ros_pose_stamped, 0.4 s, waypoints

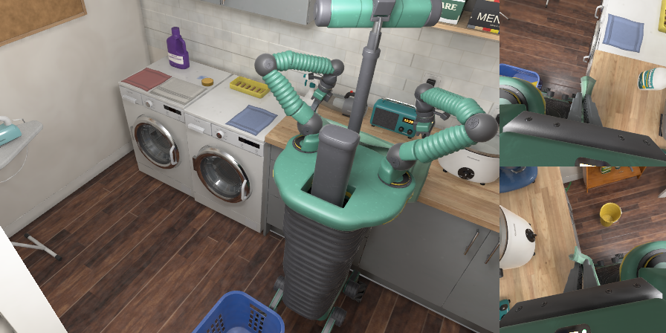R 247 -264 1191, 0 -31 -95, -100 0 0, 6. L 247 270 1190, 0 31 -95, 100 0 0, 7. Base. Camera -1240 -322 2205, 64 40 -66, 54 -84 1
right_pose: {position: {x: 0.2469, y: -0.2639, z: 1.1910}, orientation: {x: 0.697, y: -0.699, z: 0.112, w: 0.110}}
right_gripper: {position: 0.0062}
left_pose: {position: {x: 0.2469, y: 0.2696, z: 1.1902}, orientation: {x: -0.699, y: -0.698, z: -0.110, w: 0.111}}
left_gripper: {position: 0.0072}
base: {forward: 0.0000, left: 0.0000, turn_left: 0.000}

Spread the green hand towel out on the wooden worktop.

right_pose: {position: {x: 0.2465, y: -0.2632, z: 1.1916}, orientation: {x: 0.698, y: -0.699, z: 0.112, w: 0.110}}
right_gripper: {position: 0.0057}
left_pose: {position: {x: 0.2468, y: 0.2697, z: 1.1904}, orientation: {x: -0.699, y: -0.698, z: -0.110, w: 0.111}}
left_gripper: {position: 0.0081}
base: {forward: 0.0000, left: -0.0001, turn_left: 0.000}
